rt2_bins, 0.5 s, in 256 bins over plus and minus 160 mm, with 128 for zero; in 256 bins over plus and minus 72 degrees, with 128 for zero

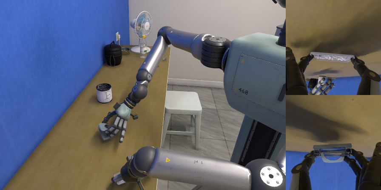R 462 -491 68, 70 -15 -70, 18 98 -3, 89, tips 0 -56 149, 23 104 128, 0 51 148, -23 34 148. L 518 -233 22, -9 -52 -85, 99 -17 0, 100, tips 0 57 145, 23 -103 129, 0 -61 147, -23 -103 129. Camera 795 233 724, -51 -69 -52, -80 60 1

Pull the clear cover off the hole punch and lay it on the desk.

0 122 89 124 128 127 92 106 128 128 128 128 128 128 128 128 128 128 128 128 128 128 126 128 128 128 82 128 128 128 128 128 128 128 128 128 128 128 128
